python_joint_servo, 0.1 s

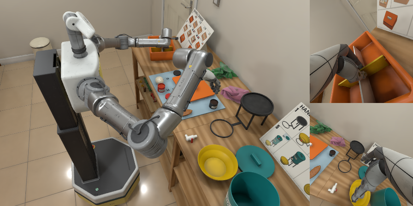R joints 76 89 -42 107 -93 84 -141, 553 -331 1241, 0 0 -100, 100 0 0, 104, tips 9 -10 133, 25 112 135, 7 113 135, -11 113 131. L joints 39 50 -33 80 20 -106 96, 668 559 911, -6 10 -99, -14 -99 -9, 0, tips 17 -39 135, 18 -60 136, 7 -49 68, -11 -46 60. Torso joints 736. Base. Camera 144 -972 1919, 20 66 -72, 96 -28 0
right.servo_j([1.319, 1.552, -0.737, 1.872, -1.622, 1.473, -2.463])
right.gripper.move(0.104)
right.move_thumb(0.009, -0.010, 0.133)
right.move_index(0.025, 0.112, 0.135)
right.move_middle(0.007, 0.113, 0.135)
right.move_ring(-0.011, 0.113, 0.131)
left.servo_j([0.684, 0.872, -0.572, 1.394, 0.344, -1.855, 1.683])
left.gripper.move(0.000)
left.move_thumb(0.017, -0.039, 0.135)
left.move_index(0.018, -0.060, 0.136)
left.move_middle(0.007, -0.049, 0.068)
left.move_ring(-0.011, -0.046, 0.060)
torso.move(0.736)
base.move(0.000, 0.000, 0.000)

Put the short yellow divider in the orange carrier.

left.gripper.move(0.007)
left.move_thumb(0.016, -0.035, 0.134)
left.move_index(0.016, -0.067, 0.135)
left.move_middle(0.007, -0.048, 0.072)
left.move_ring(-0.011, -0.045, 0.066)
